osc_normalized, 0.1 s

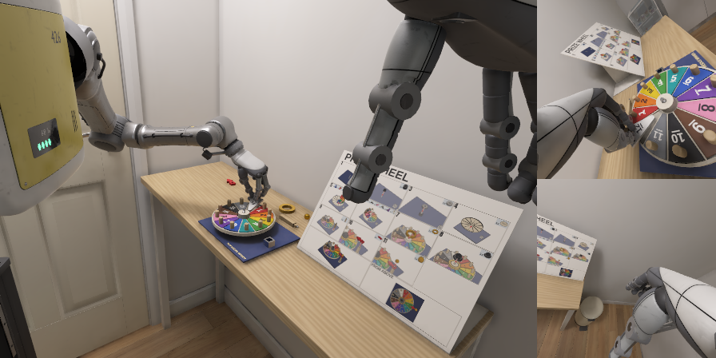R 514 -333 438, 0 0 -100, 100 0 0, 104, tips 9 -10 133, 25 112 135, 7 113 135, -11 113 131. L 489 418 76, 16 12 -98, -80 59 -5, 1, tips 17 -42 134, 26 -58 135, 6 -62 135, -11 -47 60. Base. Camera 359 -524 519, 17 91 -38, 99 -16 5

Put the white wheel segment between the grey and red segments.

[0.000, 0.000, 0.000, 0.000, 0.000, 0.000, -1.00, 0.000, 0.000, 0.000, 0.000, 0.000, 0.000, 0.000, 0.000, 0.000, 0.000, 0.000, 0.000, -0.008, -0.014, -0.011, -0.001, 0.004, -0.001, 0.99, 0.000, 0.000, 0.000, 0.000, 0.000, 0.000, 0.000, 0.000, 0.000, 0.000, 0.000, 0.000, 0.000, 0.000, 0.000]
